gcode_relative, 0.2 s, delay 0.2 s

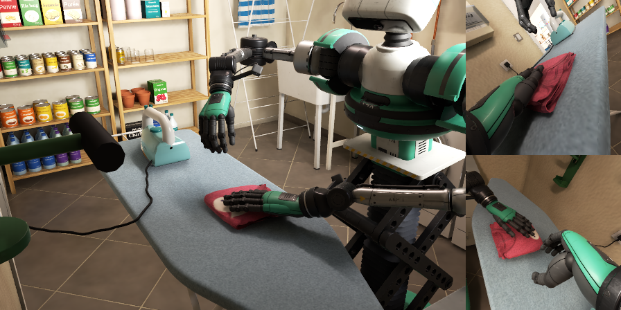R 474 -145 996, -8 20 -98, 77 63 7, 52, tips 15 13 125, 21 81 125, 4 81 125, -12 81 122, -28 83 110. L 484 36 847, 26 -37 -89, -52 72 -46, 30, tips 56 -104 74, 26 -144 97, 4 -153 102, -18 -145 97, -40 -123 85. Base. Camera 963 750 1388, -45 -80 -38, -87 50 -2

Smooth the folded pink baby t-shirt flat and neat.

T1 G91 G1 X0.0 Y0.0 Z0.0 A0.0 B0.0 C0.0 S52.8
T2 G91 G1 X0.2 Y0.2 Z-5.0 A0.0 B0.0 C0.0 S29.3
